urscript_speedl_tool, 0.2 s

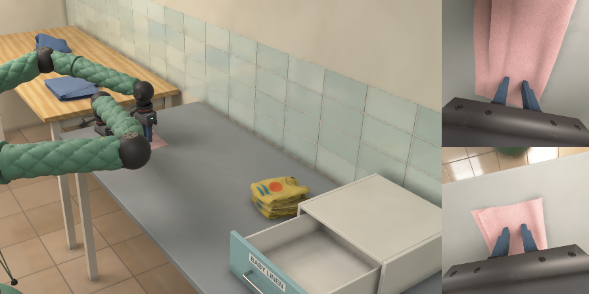R -452 1006 1953, 3 100 -4, -60 5 80, 25. L -305 1006 2074, 3 100 -4, -60 6 80, 26. Base. Camera 1020, 0 45 89, 100 -1 0

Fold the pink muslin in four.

speedl(in_tool([0.001, -0.003, 0.002, 0.00, 0.00, 0.00]), a=5) # right
rq_move(184) # right
speedl(in_tool([0.002, -0.008, 0.002, 0.00, 0.00, 0.00]), a=5) # left
rq_move(185) # left
set_base([0.000, 0.000, 0.00])
